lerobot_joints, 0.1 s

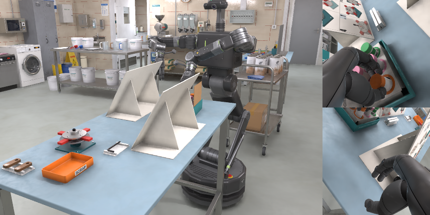R joints 83 80 -88 134 -106 52 -160, 359 -233 991, 0 0 -100, 78 63 0, 45, tips 15 17 124, 24 78 125, 6 77 125, -10 40 66, -22 39 60. L joints 104 18 -118 104 59 -75 113, 494 60 952, 0 0 -100, -95 -32 0, 25, tips 15 -26 124, 23 -64 125, 6 -67 125, -10 -43 56, -22 -42 50. Torso joints 332. Base. Camera 1825 1023 1380, -72 -62 -30, -65 76 -1
{"right_j1.pos": 83.2, "right_j2.pos": 79.8, "right_j3.pos": -87.6, "right_j4.pos": 133.7, "right_j5.pos": -106.2, "right_j6.pos": 51.5, "right_j7.pos": -160.5, "right_grip.pos": 47, "right_thumb_x.pos": 14.6, "right_thumb_y.pos": 17.0, "right_thumb_z.pos": 123.9, "right_index_x.pos": 23.7, "right_index_y.pos": 77.5, "right_index_z.pos": 125.1, "right_middle_x.pos": 6.3, "right_middle_y.pos": 77.1, "right_middle_z.pos": 125.2, "right_ring_x.pos": -9.9, "right_ring_y.pos": 40.4, "right_ring_z.pos": 66.2, "right_little_x.pos": -21.5, "right_little_y.pos": 39.2, "right_little_z.pos": 60.0, "left_j1.pos": 103.8, "left_j2.pos": 18.4, "left_j3.pos": -117.7, "left_j4.pos": 103.7, "left_j5.pos": 59.2, "left_j6.pos": -75.2, "left_j7.pos": 112.6, "left_grip.pos": 26, "left_thumb_x.pos": 15.1, "left_thumb_y.pos": -26.0, "left_thumb_z.pos": 124.4, "left_index_x.pos": 23.5, "left_index_y.pos": -64.4, "left_index_z.pos": 124.9, "left_middle_x.pos": 6.2, "left_middle_y.pos": -67.3, "left_middle_z.pos": 125.4, "left_ring_x.pos": -10.0, "left_ring_y.pos": -43.1, "left_ring_z.pos": 55.6, "left_little_x.pos": -21.8, "left_little_y.pos": -41.7, "left_little_z.pos": 50.5, "t1.pos": 332.3, "forward.pos": 0.0, "left.pos": 0.0, "turn_left.pos": 0.0}

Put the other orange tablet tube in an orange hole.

{"right_j1.pos": 83.2, "right_j2.pos": 79.8, "right_j3.pos": -87.6, "right_j4.pos": 133.6, "right_j5.pos": -106.2, "right_j6.pos": 51.5, "right_j7.pos": -160.5, "right_grip.pos": 48, "right_thumb_x.pos": 14.7, "right_thumb_y.pos": 16.8, "right_thumb_z.pos": 123.9, "right_index_x.pos": 23.7, "right_index_y.pos": 77.6, "right_index_z.pos": 125.1, "right_middle_x.pos": 6.3, "right_middle_y.pos": 77.8, "right_middle_z.pos": 125.1, "right_ring_x.pos": -9.9, "right_ring_y.pos": 40.2, "right_ring_z.pos": 65.8, "right_little_x.pos": -21.4, "right_little_y.pos": 39.2, "right_little_z.pos": 60.1, "left_j1.pos": 103.7, "left_j2.pos": 18.4, "left_j3.pos": -117.8, "left_j4.pos": 103.7, "left_j5.pos": 59.1, "left_j6.pos": -75.2, "left_j7.pos": 112.7, "left_grip.pos": 29, "left_thumb_x.pos": 15.1, "left_thumb_y.pos": -24.0, "left_thumb_z.pos": 124.4, "left_index_x.pos": 23.3, "left_index_y.pos": -65.8, "left_index_z.pos": 125.0, "left_middle_x.pos": 6.2, "left_middle_y.pos": -69.3, "left_middle_z.pos": 125.4, "left_ring_x.pos": -10.3, "left_ring_y.pos": -42.6, "left_ring_z.pos": 55.8, "left_little_x.pos": -21.0, "left_little_y.pos": -40.9, "left_little_z.pos": 51.2, "t1.pos": 332.3, "forward.pos": 0.0, "left.pos": -0.1, "turn_left.pos": 0.0}
